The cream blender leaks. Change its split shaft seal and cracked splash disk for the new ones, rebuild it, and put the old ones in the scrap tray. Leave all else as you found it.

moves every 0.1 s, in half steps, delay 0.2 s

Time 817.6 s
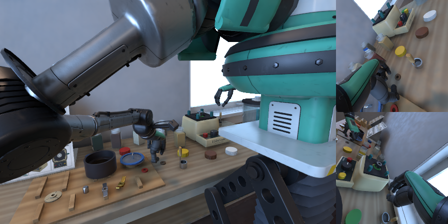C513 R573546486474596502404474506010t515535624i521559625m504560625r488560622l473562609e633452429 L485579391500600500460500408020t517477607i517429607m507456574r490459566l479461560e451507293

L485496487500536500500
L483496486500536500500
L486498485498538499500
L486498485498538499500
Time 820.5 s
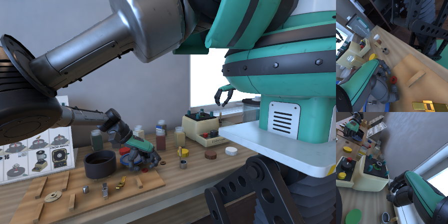C513 R573546486474596502404474506010t515535624i521559625m504560625r488560622l473562609e633452429 L473584380500600500404500472020t517477607i517429607m507456574r490459566l479461560e447505300

L500502500
L500504500
L500504500
L500504500
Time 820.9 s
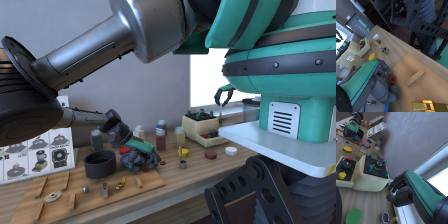C513 R573546486474596502404474506010t515535624i521559625m504560625r488560622l473562609e633452429 L473585380500600500404500472020t517477607i517429607m507456574r490459566l479461560e447505301

hold
L500502500
L500502500
L501504498i500500501
L500500500
hold
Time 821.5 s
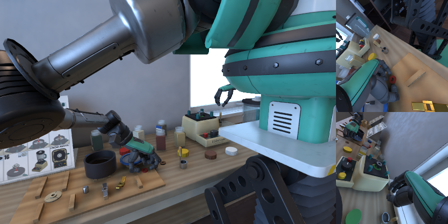C513 R573546486474596502404474506010t515535624i521559625m504560625r488560622l473562609e633452429 L473586381500600500404500472020t517477606i517429607m507456574r490459566l479461560e447506301

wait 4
L501500498t500495500i500505501
Li500505500
Li500505500
Li501505500
Lt501498500i501505500
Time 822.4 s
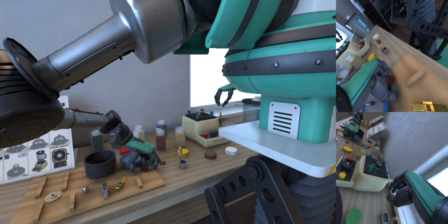C513 R573546486474596502404474506010t515535624i521559625m504560625r488560622l473562609e633452429 L473586380500600500404500472013t517473607i517434608m507456574r490459566l479461560e447506301

Lt501498500i501505500
Lt500497500i500505500
Lt500500499i500501499
L498502499t500497498i500503498m500500497r500500498l500500498
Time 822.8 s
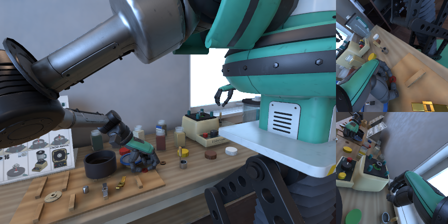C513 R573546486474596502404474506010t515535624i521559625m504560625r488560622l473562609e633452429 L474586380500600500404500472009t518471607i518439608m507456574r490459566l479461560e447506301

Lr500500497l501500497
Lt500496499i501504499m500500497r500500497
Lm500500497r500500497l501499497
Lm500500497r500500497
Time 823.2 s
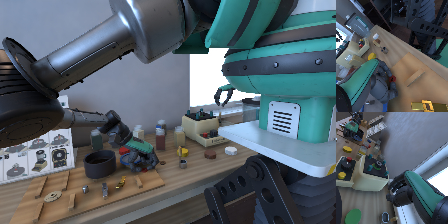C513 R573546486474596502404474506010t515535624i521559625m504560625r488560622l473562609e633452429 L473586380500600500404500472008t518470606i518438608m507456571r490459563l479461557e447506301

Lm500500497l500500498
Lm500500497r500499497l500500498
hold
Lm500499498l500499498
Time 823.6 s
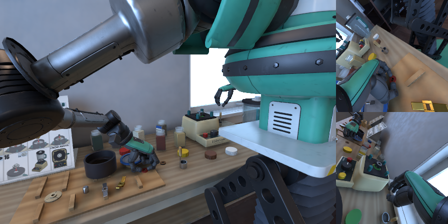C513 R573546486474596502404474506010t515535624i521559625m504560625r488560622l473562609e633452429 L473586380500600500404500472008t518470607i518438608m507456567r490459560l479460554e447506301

L502502501
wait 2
L500498500
L500496500
L500494500
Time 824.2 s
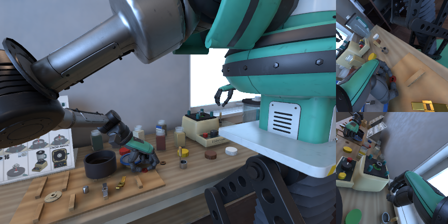C513 R573546486474596502404474506010t515535624i521559625m504560625r488560622l473562609e633452429 L473585380500600500404500472008t518470607i518438608m507455565r490459558l478459552e447506301

L501490498
L501488498
L500486500
L499486502
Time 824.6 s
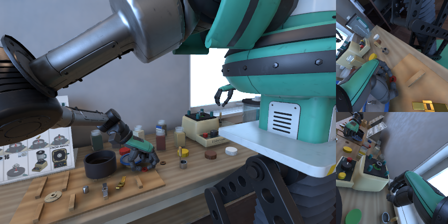C513 R573546486474596502404474506010t515535624i521559625m504560625r488560622l473562609e633452429 L473584380500600500404500472008t518470607i518438608m507455565r490459558l478459552e447505300

L499486502
L500490500
L500492500
hold
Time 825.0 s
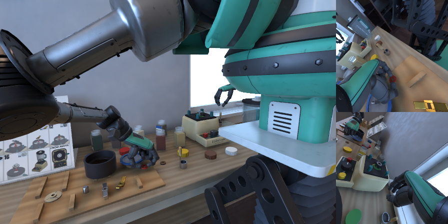C513 R573546486474596502404474506010t515535624i521559625m504560625r488560622l473562609e633452429 L473581380500600500404500472008t518470607i518438608m507455565r490459558l478459552e446503300

hold
hold
L500496500500498500500
L500492500500494500500
L500486500500488500500
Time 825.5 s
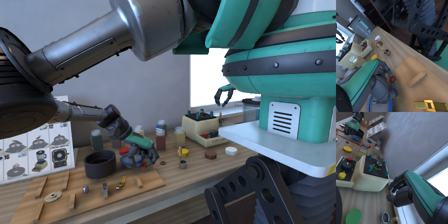C513 R573546486474596502404474506010t515535624i521559625m504560625r488560622l473562609e633452429 L473581381500600500404500471008t518470607i518438608m507455565r490459558l478459552e446503300

L499482502500482500500
L496478502501478498500
L496476502501474498500
L493476503500472500500
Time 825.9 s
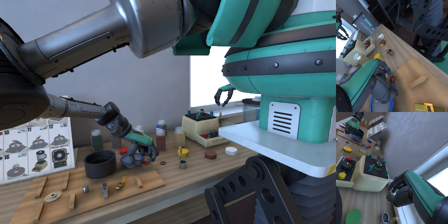C513 R573546486474596502404474506010t515535624i521559625m504560625r488560622l473562609e633452429 L473577381500600500408500461008t518470607i518438608m507455565r490459558l478459552e445498298

L491480506500472500500
L490486508500474500500
L491492506500474500500
L491494506500472500500
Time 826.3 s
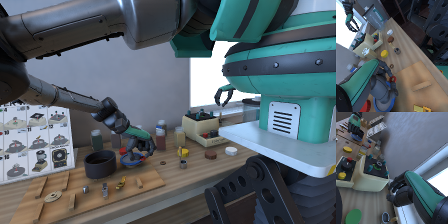C513 R573546486474596502404474506010t515535624i521559625m504560625r488560622l473562609e633452429 L471573382500600500417500444008t518470607i518438608m507455565r490459558l478459552e443491295

L491496506500472500500
L492494509502474501500
L492494509502474501500
L492496509500472500500
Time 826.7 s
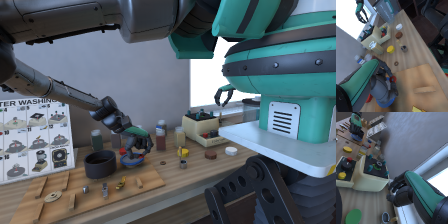C513 R573546486474596502404474506010t515535624i521559625m504560625r488560622l473562609e633452429 L470572383500600500430500429008t518470607i518438608m507455565r490459558l478459552e441486295

L490496508500472500500
L489496509500474500500
L489496509500474500500
L490498510500472500500
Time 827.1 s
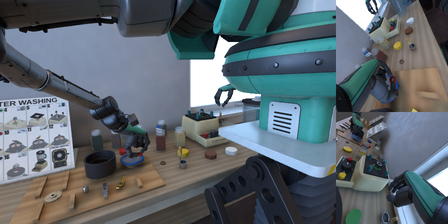C513 R573546486474596502404474506010t515535624i521559625m504560625r488560622l473562609e633452429 L468571385500600500444500417008t518470607i518438608m507455565r490459558l478459552e441481295

L490500510502472501500
L486502513502472501500
L484502513500474500500
L481504516500474500500
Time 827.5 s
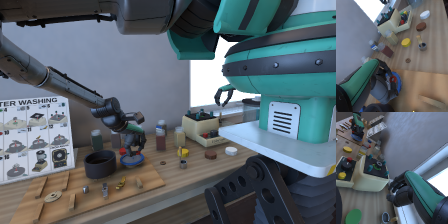C513 R573546486474596502404474506010t515535624i521559625m504560625r488560622l473562609e633452429 L465572387500600500461500408008t518470607i518438608m507455565r490459558l478459552e440480295

L481506516500474500500
L483506515500474500500
L485504511500478500500
L489502509500484500500
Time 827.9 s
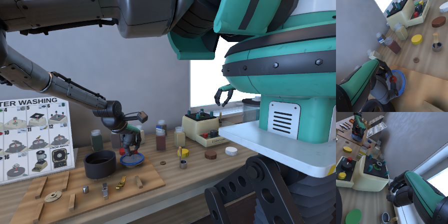C513 R573546486474596502404474506010t515535624i521559625m504560625r488560622l473562609e633452429 L462573390500600500479500402008t518470607i518438608m507455565r490459558l478459552e441484295

L494502505502490501500
L496500502
hold
hold
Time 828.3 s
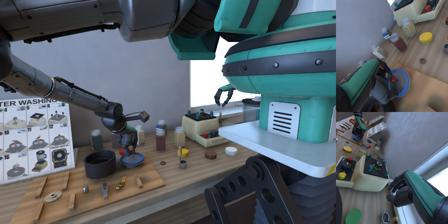C513 R573546486474596502404474506010t515535624i521559625m504560625r488560622l473562609e633452429 L460573392500600500487501401008t518470607i518438608m507455565r490459558l478459552e442486294

hold
L500500500
L501502503
L501504503
L499504502
L500506500
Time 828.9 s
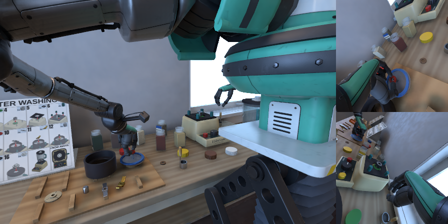C513 R573546486474596502404474506010t515535624i521559625m504560625r488560622l473562609e633452429 L460573392500600501487501401008t518470607i518438608m507455565r490459558l478459552e442488294

L500506500
L500506500
L500506500
hold
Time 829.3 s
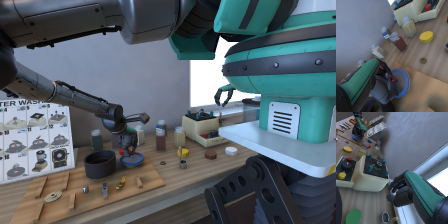C513 R573546486474596502404474506010t515535624i521559625m504560625r488560622l473562609e633452429 L460575392500600501487501401008t518470607i518438608m507455565r490459558l478459552e443489294

L500502500
hold
hold
hold
L498500499
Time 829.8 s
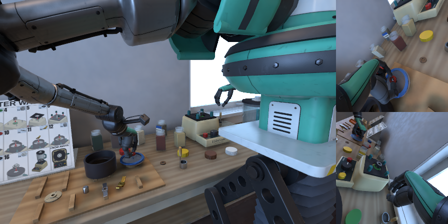C513 R573546486474596502404474506010t515535624i521559625m504560625r488560622l473562609e633452429 L460575392500600501487501401008t518470607i518438608m507455565r490459558l478459552e443490294

L498502499
Lt500498498i501505497r500499499
L500502500498500499500
L502502501
L502504501
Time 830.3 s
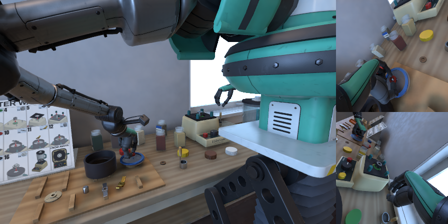C513 R573546486474596502404474506010t515535624i521559625m504560625r488560622l473562609e633452429 L460576392500600500487500401008t518470607i519438608m507455565r490458557l478459552e443490294

hold
L501502498
L501502498
L500504500
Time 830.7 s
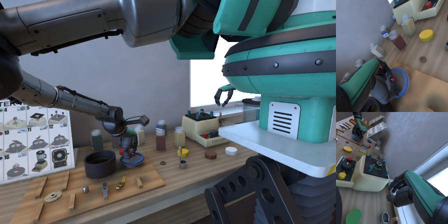C513 R573546486474596502404474506010t515535624i521559625m504560625r488560622l473562609e633452429 L460577392501600500487500401008t518470607i519438608m507455565r490458557l478459552e443491294

L500504500
L500506500
L498506499
L498506499
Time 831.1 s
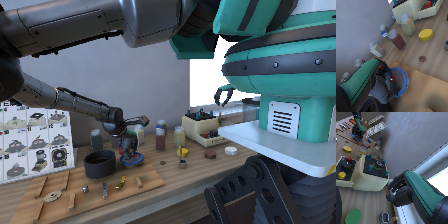C513 R573546486474596502404474506010t515535624i521559625m504560625r488560622l473562609e633452429 L460577392501600500487500401008t518470607i519438608m507455565r490458557l478459552e443492294

L500504500
L500504500
L500504500
L500504500
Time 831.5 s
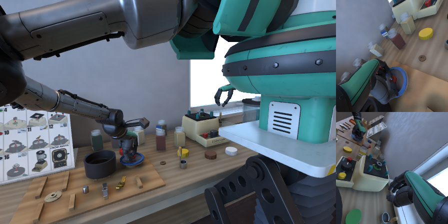C513 R573546486474596502404474506010t515535624i521559625m504560625r488560622l473562609e633452429 L460579392501600500487500401008t518470607i519438608m507455565r490458557l478459552e444493294

L500504500
hold
L500502500
L500502500
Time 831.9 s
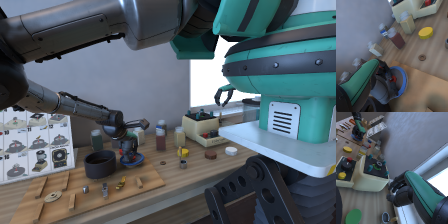C513 R573546486474596502404474506010t515535624i521559625m504560625r488560622l473562609e633452429 L460579392501600500487500401008t518470607i519438608m507455565r490458557l478459552e444494294

L500504500
L500504500
hold
L500502500
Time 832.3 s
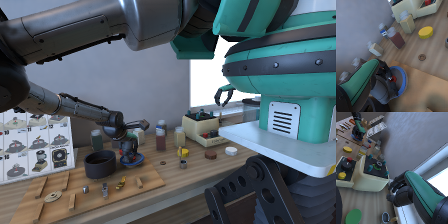C513 R573546486474596502404474506010t515535624i521559625m504560625r488560622l473562609e633452429 L460580392501600500487500401008t518470607i519438608m507455565r490458557l478459552e444494294

L500500500
hold
hold
hold
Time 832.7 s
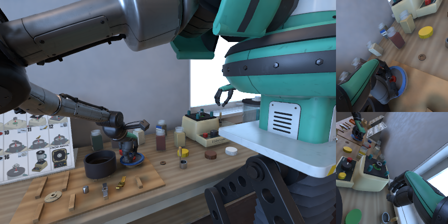C513 R573546486474596502404474506010t515535624i521559625m504560625r488560622l473562609e633452429 L460580392501600500487500401008t518470607i519438608m507455565r490458557l478459552e444494294

hold
hold
Lt500499499i500503499
Lt500499500i500501500
Lt500501500i500499500
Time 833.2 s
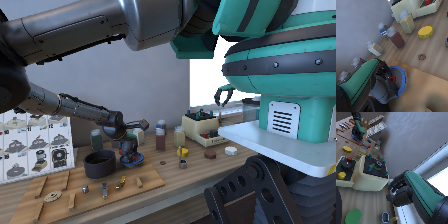C513 R573546486474596502404474506010t515535624i521559625m504560625r488560622l473562609e633452429 L460580392501600500487500401008t518470607i519438608m507455565r490458557l478459552e444494294

Lt500502500i500498500
Lt500503500i500497500
Lt500503500i500497500
Lt499503500i499496500m500501502r500500502l500500502
Lm500501505
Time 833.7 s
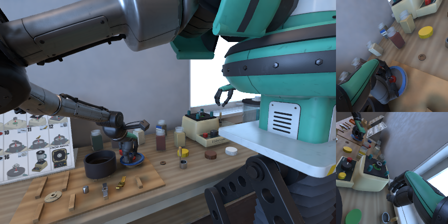C513 R573546486474596502404474506010t515535624i521559625m504560625r488560622l473562609e633452429 L460580392501600500487500401013t518473607i518435608m507455565r490458557l478459552e444495294

hold
Li500499500r500500502l500500502
hold
hold
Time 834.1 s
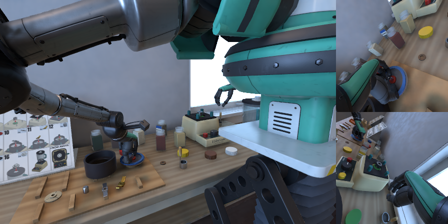C513 R573546486474596502404474506010t515535624i521559625m504560625r488560622l473562609e633452429 L460580392501600500487500401016t517475607i518432608m507456570r490458561l478459555e444495294

L500498500r500501501l500501501
L500494500
L498490499m500500501r500501501
L498488499m500500503r500501503l501501502
L500484500r500501503l501501503
L502482501m500500503r500500502l500500502
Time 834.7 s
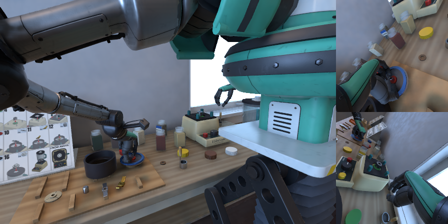C513 R573546486474596502404474506010t515535624i521559625m504560625r488560622l473562609e633452429 L460579392501600500487500401016t517475607i518432608m507456571r490459563l478461557e444493294

L503480499r500500502l500500501
L501482498l500500501
L502482501
L499484502i499500500
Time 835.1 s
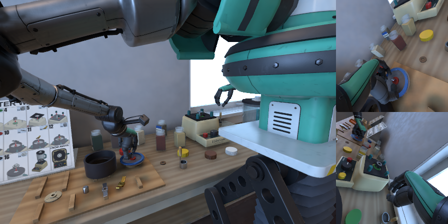C513 R573546486474596502404474506010t515535624i521559625m504560625r488560622l473562609e633452429 L460575392501600500487500401016t517475607i518432608m507456574r490460566l478461559e443489294

L500488500
L501492498
L501494498
hold
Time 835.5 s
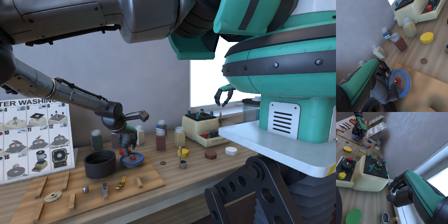C513 R573546486474596502404474506010t515535624i521559625m504560625r488560622l473562609e633452429 L460573392501600500487500401016t517475607i517432608m507456574r490460566l478461560e442487294

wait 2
Li500499501
Lt501504506i499494508
Lt501516515i497481516
Lt501528516i498470514
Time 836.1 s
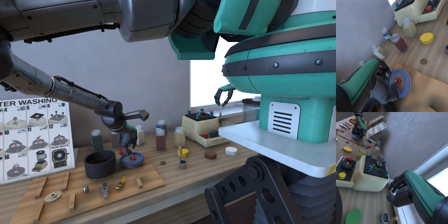C513 R573546486474596502404474506010t515535624i521559625m504560625r488560622l473562609e633452429 L460572392501600500487500401018t517476608i517429611m507456574r490460566l478461560e442486294

Lt501530509i500475506
Lt498521501i501485499
Lt497509499
Lt497503499
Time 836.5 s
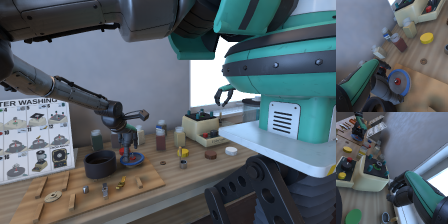C513 R573546486474596502404474506010t515535624i521559625m504560625r488560622l473562609e633452429 L460572392501600500487500401067t518509624i515397624m507456574r490460566l478461560e442486294

hold
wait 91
Lt500495502i500509502
L503500499500502500500t500489502i500514502
L506500499500506500500t500487501i500516501
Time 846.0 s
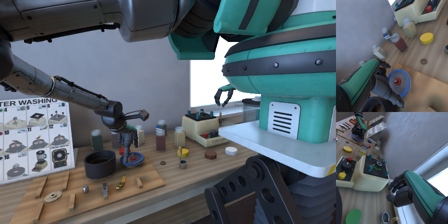C513 R573546486474596502404474506010t515535624i521559625m504560625r488560622l473562609e633452429 L460572392501600500487500401071t515512623i515395624m507456574r490460566l478461560e442486294

L508500498500508500500t500489500i500512500
L509498497502508501500t500491500i500511500
L511498498502508501500t500490500i500512500
L511500495500510500500t500490500i500512500
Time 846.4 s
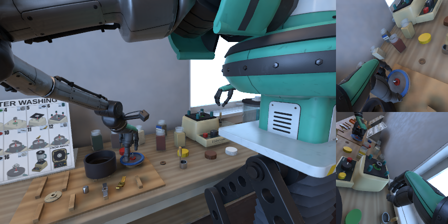C513 R573546486474596502404474506010t515535624i521559625m504560625r488560622l473562609e633452429 L461572392500600500482500402044t515496625i515416626m507456574r490460566l478461560e442486294

L511500495500510500500t500491500i500512500
L509500497500508500500t500491500i500513500
L511500498500508500500t500491500i501513500
L509500497500510500500t500490500i500506500
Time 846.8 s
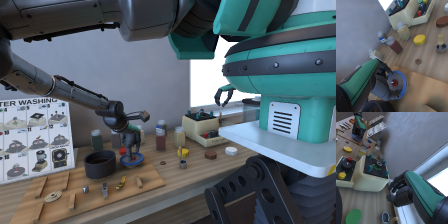C513 R573546486474596502404474506010t515535624i521559625m504560625r488560622l473562609e633452429 L463572391500600501477500403027t515485625i515430626m507456574r490460566l478461560e442486295

L508500496500510500500t500488500i500505500
L505504496t500487500i500503500
L506510499500504500500t500496499i501506499
L504512498t501494497i502508497m500500497r500500497l501500498
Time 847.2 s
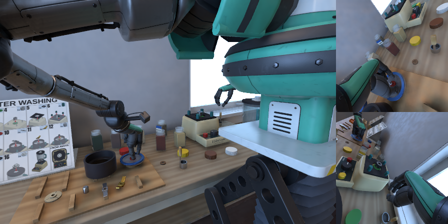C513 R573546486474596502404474506010t515535624i521559625m504560625r488560622l473562609e633452429 L465572391500600500471500404009t515472625i515440626m507456574r490460566l478461560e442486295

L503510499t500497500i500499500m499500500r499500500l501500500
Lr500500501
Lm500500502l500500501
hold
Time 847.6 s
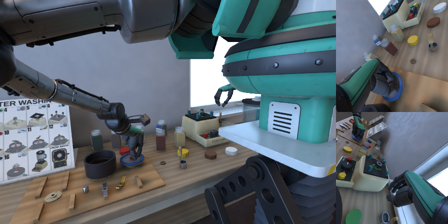C513 R573546486474596502404474506010t515535624i521559625m504560625r488560622l473562609e633452429 L466575391500600500469500405000t515465624i516444625m506456573r490460565l479461559e442488295

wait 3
L500502500
hold
L500502500
hold
